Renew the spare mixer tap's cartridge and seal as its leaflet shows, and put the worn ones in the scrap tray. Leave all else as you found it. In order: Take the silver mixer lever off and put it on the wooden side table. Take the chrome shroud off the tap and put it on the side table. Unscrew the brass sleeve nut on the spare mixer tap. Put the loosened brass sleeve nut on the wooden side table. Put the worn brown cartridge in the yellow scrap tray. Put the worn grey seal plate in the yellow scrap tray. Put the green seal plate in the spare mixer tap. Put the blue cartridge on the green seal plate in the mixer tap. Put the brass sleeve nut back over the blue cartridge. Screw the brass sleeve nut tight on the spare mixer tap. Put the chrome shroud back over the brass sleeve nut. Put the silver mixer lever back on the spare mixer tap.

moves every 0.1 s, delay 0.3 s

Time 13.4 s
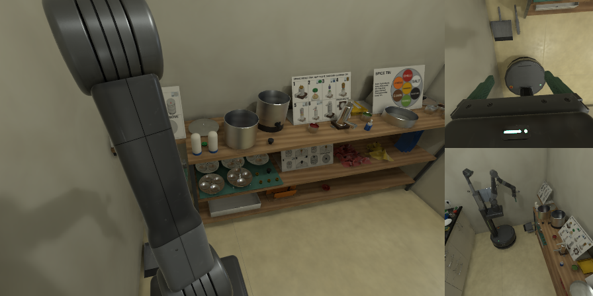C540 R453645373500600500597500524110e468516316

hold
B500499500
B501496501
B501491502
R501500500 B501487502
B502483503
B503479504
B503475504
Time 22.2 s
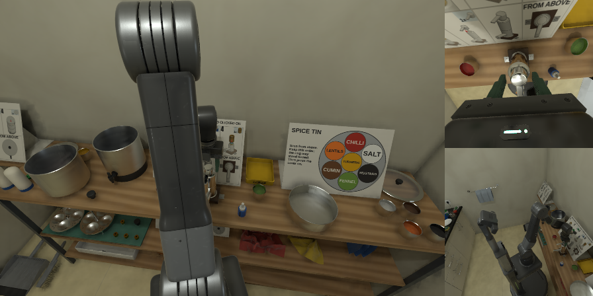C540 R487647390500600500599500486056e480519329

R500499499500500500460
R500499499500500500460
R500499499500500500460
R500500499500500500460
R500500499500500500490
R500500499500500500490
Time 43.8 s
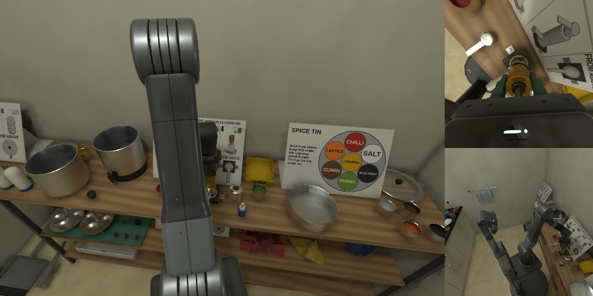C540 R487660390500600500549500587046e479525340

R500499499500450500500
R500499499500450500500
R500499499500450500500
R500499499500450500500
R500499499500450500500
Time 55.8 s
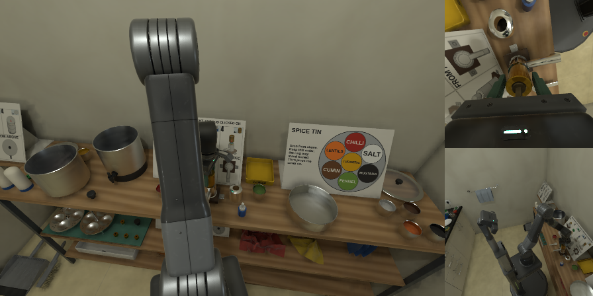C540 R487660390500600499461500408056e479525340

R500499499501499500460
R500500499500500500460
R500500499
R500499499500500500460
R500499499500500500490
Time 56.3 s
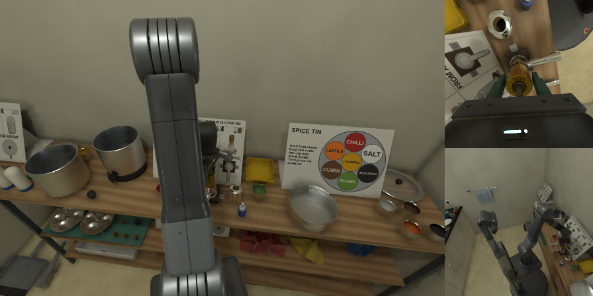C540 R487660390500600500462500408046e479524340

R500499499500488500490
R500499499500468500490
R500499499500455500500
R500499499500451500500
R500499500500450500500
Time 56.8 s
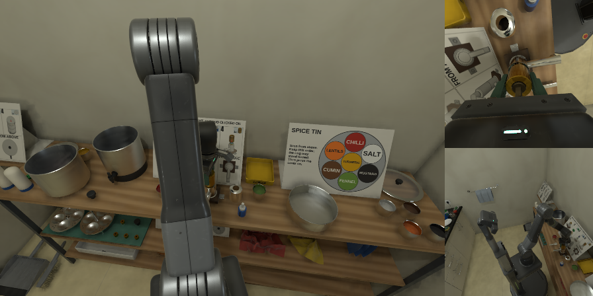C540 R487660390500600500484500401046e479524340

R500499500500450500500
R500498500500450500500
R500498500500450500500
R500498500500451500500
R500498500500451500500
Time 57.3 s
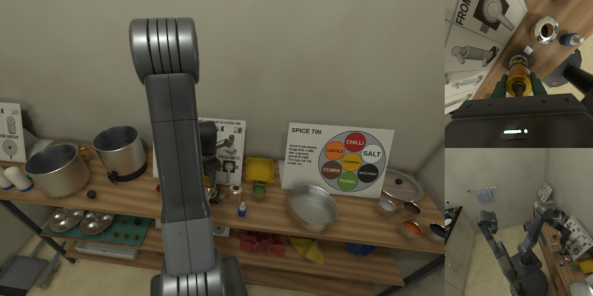C540 R487660390500600500564500423046e479524340

R500498500500450500500
R500498500500450500500
R500498500500450500500
R500497500500450500500
R500497500500450500500
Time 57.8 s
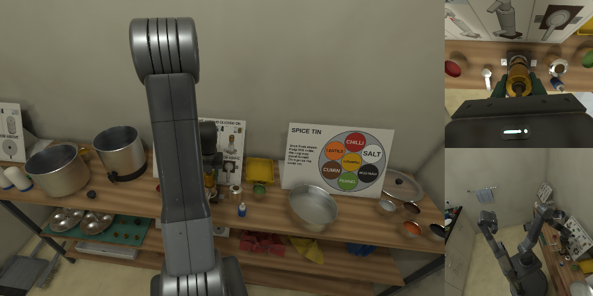C540 R487660390500600500600500508046e479524339

R499497500500450500500
R499497500500451500500
R499497500500451500500
R499497500500450500500
R499497500500450500500
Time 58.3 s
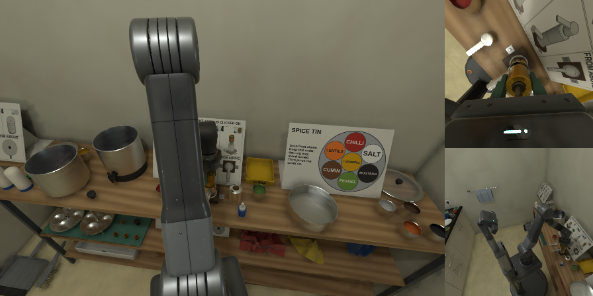C540 R487660390500600500542500591046e479524339

R499497499500462500500
R499497499500482500500
hold
hold
R500488499
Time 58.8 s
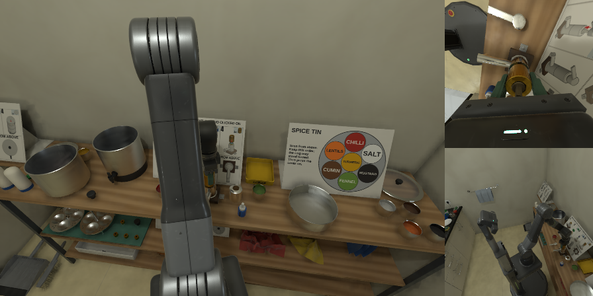C540 R487659390500600500471500596046e479524339

R500476499
R500463499
R501453499500502500500
R506451496500510500500
R513456494500518500500
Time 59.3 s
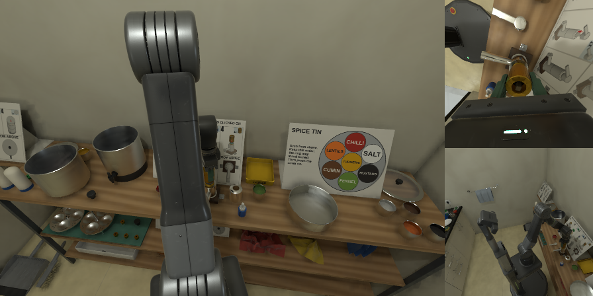C540 R487650390500600500470500595046e480520331

R524470491499524500500
R533486489499528500500
R540503486500533500500
R543516484500537499500
R543524484500538499500
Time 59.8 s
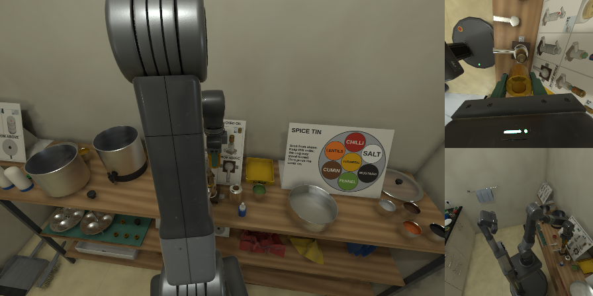C540 R497631387499600500506500600046e485514316

R542528485500538499500
R540531485500538499500
R539534486500538499500
R536537487500538500500
R533539488500538500500
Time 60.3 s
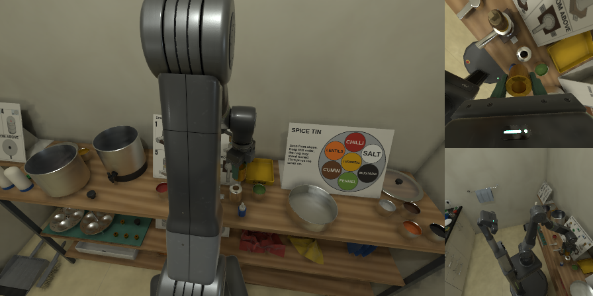C540 R521644379500600500571500570046e494516323

R528542489500538499500
R523545491500536499500
R515547494500528499500
R508545496500519500500
R503533497500510500500
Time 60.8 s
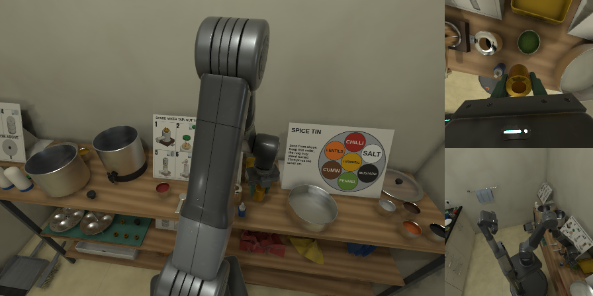C540 R538667373500600500600500505046e508527340

R500519499500503500518
R499508499
hold
hold
hold
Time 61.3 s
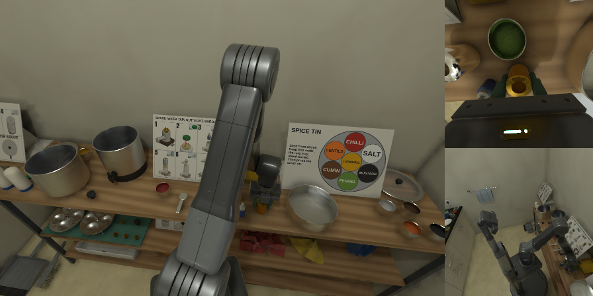C540 R540683372500600499599500487046e515537352

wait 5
R498499499
hold
hold
hold
R499484499501500499489
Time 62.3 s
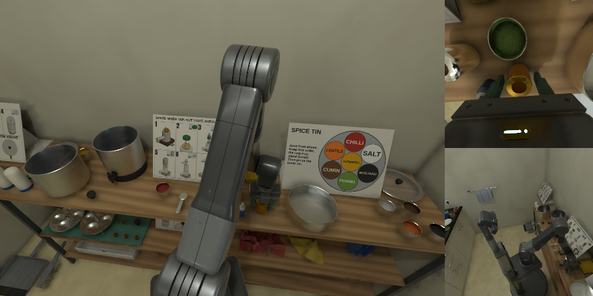C540 R540683372500600499599500487064e514537352

R498468500
R491458502502500500500
R484454505502500500500
R477454507503500500500
R472457509504500500500
R469460510504500500500
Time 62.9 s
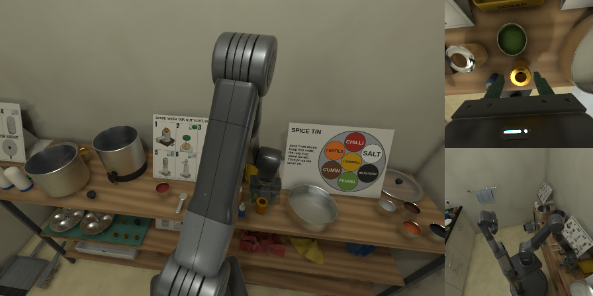C540 R539671373500600501599500487062e509529343

R466462511504500499500
R464463512504500499500
R463465512505500500500
R463466513505500500500
R462467513504500500500
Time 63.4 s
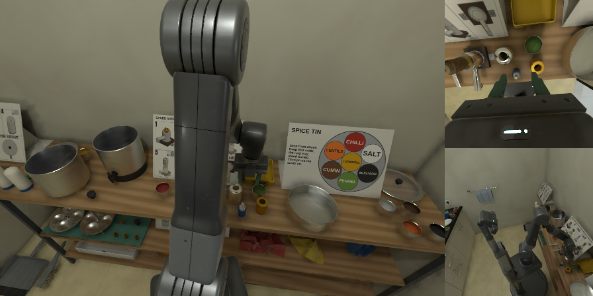C540 R523647378502600508599499487053e495516323

R460473513504500500500
R459482513504499500500
R464498512504499500500
R471515511503500501500
R480532508504500501500
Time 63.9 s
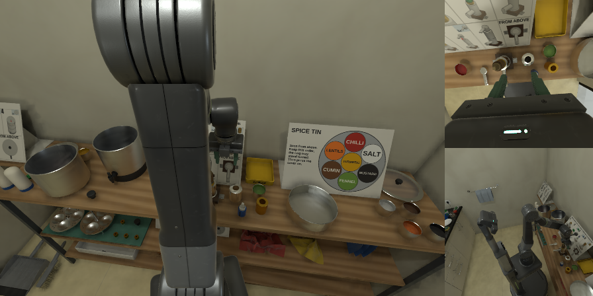C540 R500628386503598518599499487053e485511306

R487544505504500500500
R493548502503500500500
R498546500502500500500
R501535499502500500500
R501522499
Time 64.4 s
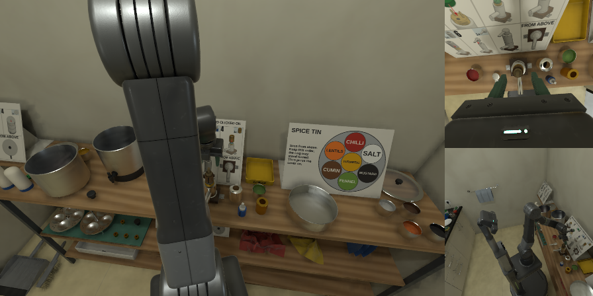C540 R487643391504597524599500487053e480516321

R500510498
R500503498
hold
R500499500500500500460
R500499500500500500460
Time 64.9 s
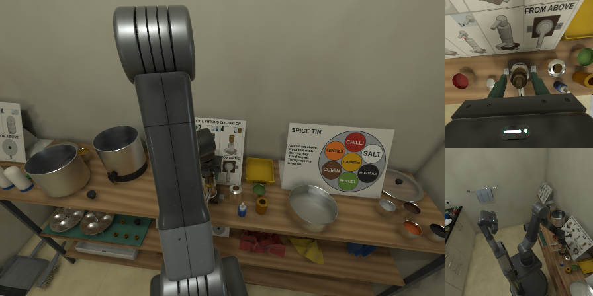C540 R487657391504597526599500487053e478520331

R500500499500500500460
hold
hold
R500499499500500500462
hold
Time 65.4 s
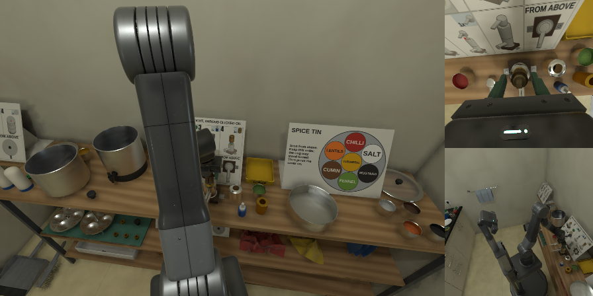C540 R487657391504597526599500487049e478520331

hold
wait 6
R501500500
hold
hold
hold
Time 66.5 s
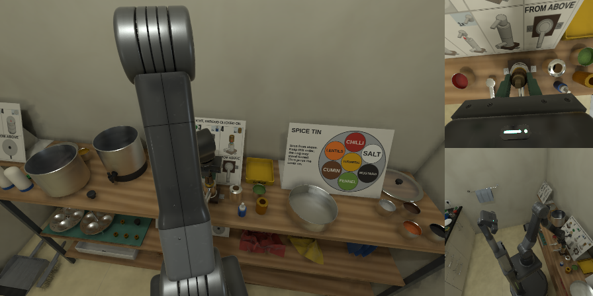C540 R487657391504597526599500487032e478520331

R501489500
R503479501
R514475507
R526476515
R535479521
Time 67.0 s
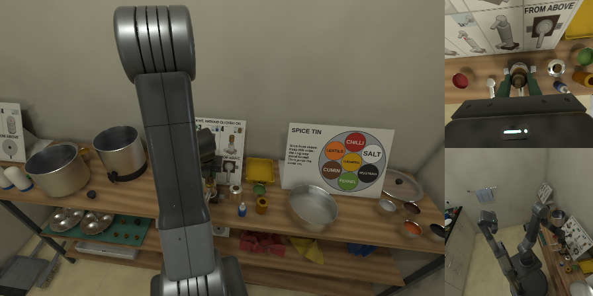C540 R488655391503597525599500487032e478519329

R540483524
R543486525
R543487526
R543488526
R543491525
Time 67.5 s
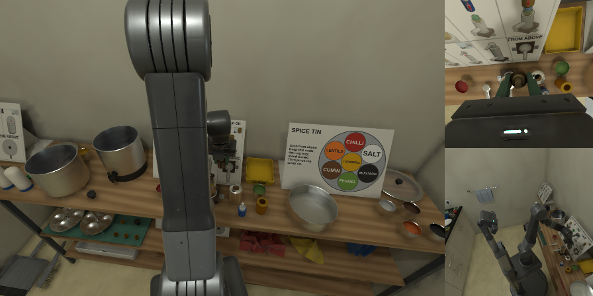C540 R502643400503597525599500487032e486517326

R543497525
R543504525
R539516523
R534528520
R526538515
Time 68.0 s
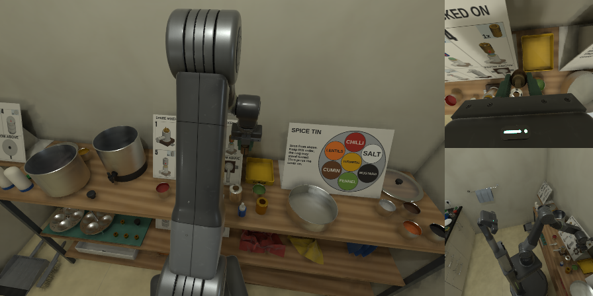C540 R529639416503597525599500487032e499524338

R518544510
R511547506
R506549503
R503548501
R501543499
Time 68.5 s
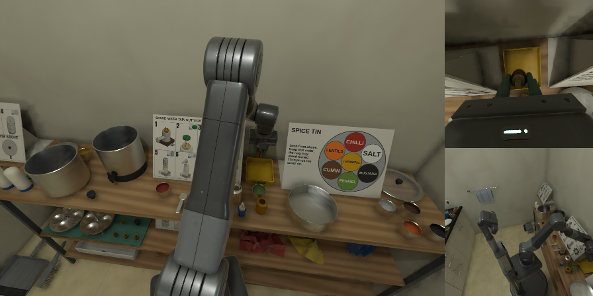C540 R544658425503597525599500487032e509538355

R500530499
R499518499500500500515
R499507498
R499501498
hold
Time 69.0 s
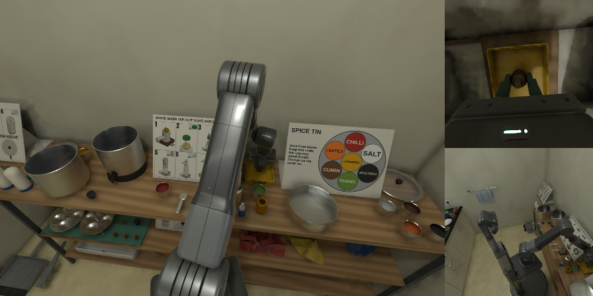C540 R546681426503597525599500487032e512550365

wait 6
R499499499
hold
hold
R499483499500500500505
R499467499
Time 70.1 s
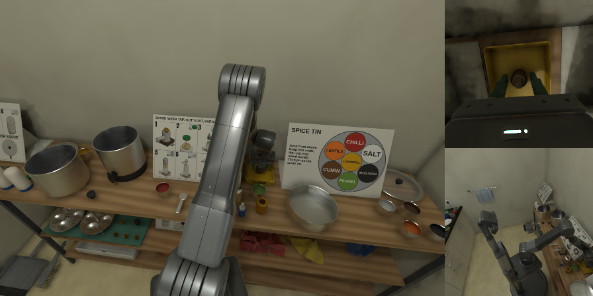C540 R546682426503597525599500487047e512551366

R498455497499500500500
R496450496498500500500
R492447495497500500500
R488448492496500501500
R482452488496500501500
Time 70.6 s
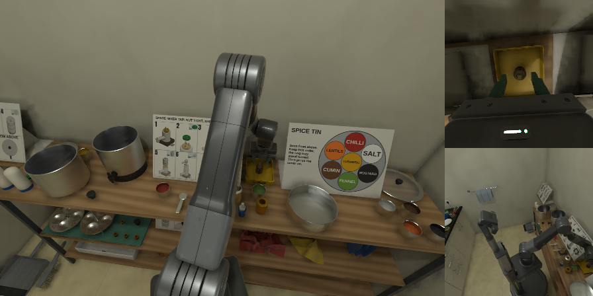C540 R545667425503597524599500487052e510543360

R475456484496500500500
R467464480495500500500
R461474476495500501500
R457486474496500501500
R454494472496500501500
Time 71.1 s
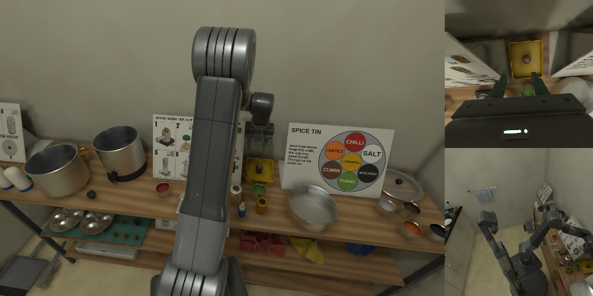C540 R533639418503599516599499487052e500526341

R454501472495500501500
R454506472495499501500
R455511472496499501500
R457515473496500501500
R460523475496500501500
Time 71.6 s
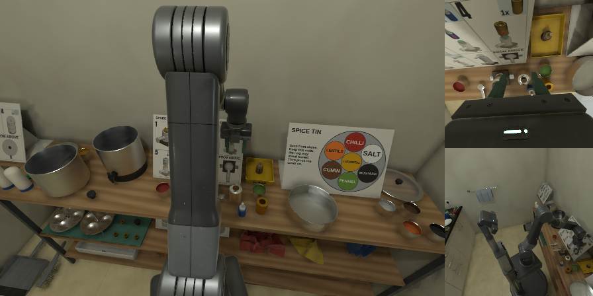C540 R509637403501600508599500487052e489519330

R465531478496500501500
R475538484497500501500
R485542490498500501500
R494534495
R498521498
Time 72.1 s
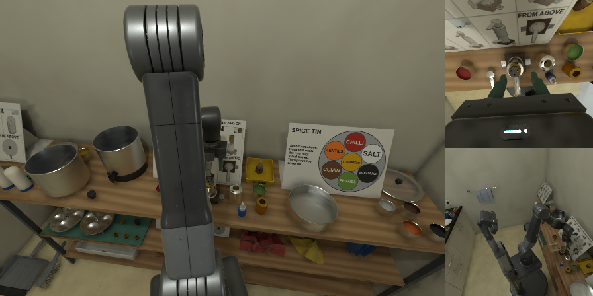C540 R489652391501600501599499487052e480521334

R500509499
hold
hold
R500500499500500500460
R500500499500500500460
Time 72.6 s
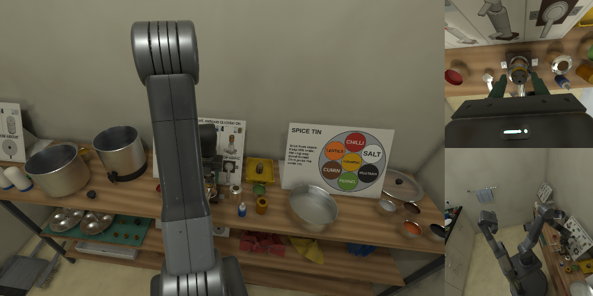C540 R487663390500600500599500487052e478526341

R500499499500500500460
R500499499500500500460
R500499499500500500490
R500499499500500500490
R500499499500500500490
hold
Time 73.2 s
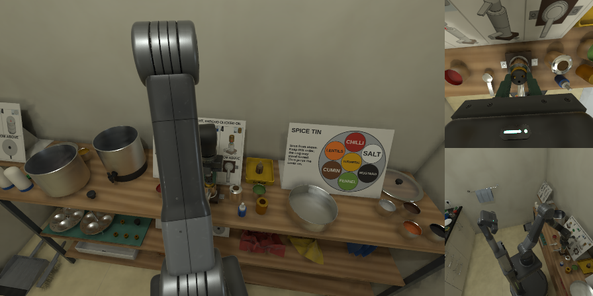C540 R487663390500600500599500487032e478526342

hold
R500500499
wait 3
R500489499
R501478500
R507470502
R515467505
R528474510
R540484515
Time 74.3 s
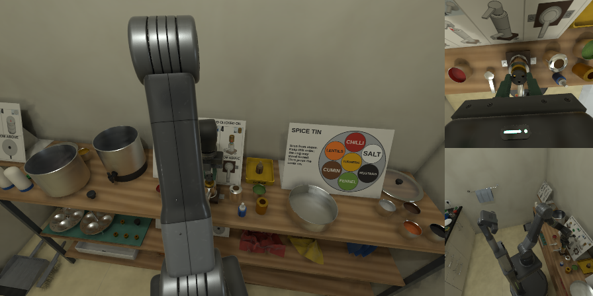C540 R489655391500600500599500487032e480522336

R546494517
R547500517
R547505518
R547509517
R546514517
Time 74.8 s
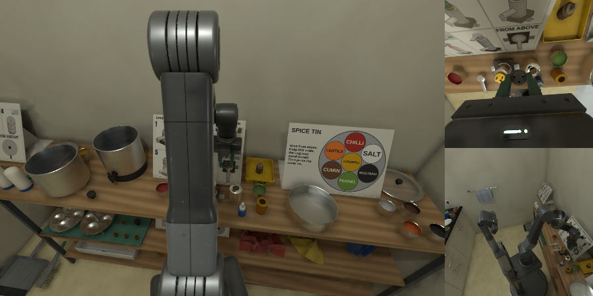C540 R507647398499600500599501487032e488522335

R543519516
R539526514
R534532512
R526539510
R519544507
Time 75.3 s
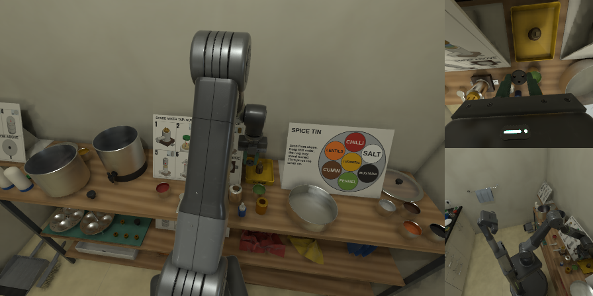C540 R534657408500600499599500487032e503533351

R511546503
R504542500
R500530499
R499518499501500500515
R499508499
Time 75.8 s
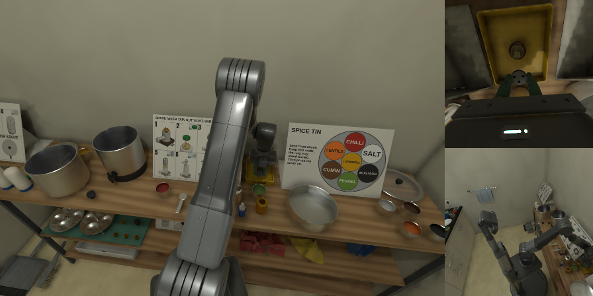C540 R544681412500600499599500487032e512549365

hold
hold
hold
hold
hold
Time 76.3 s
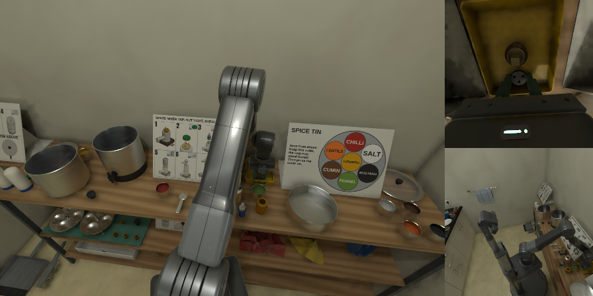C540 R544686412500600500599500487048e513552367

hold
R499486499500499500505
R499471499500496500500
R499460498500489499500
R499454496500482500500
R499451494500479500500
R499452492500478500500
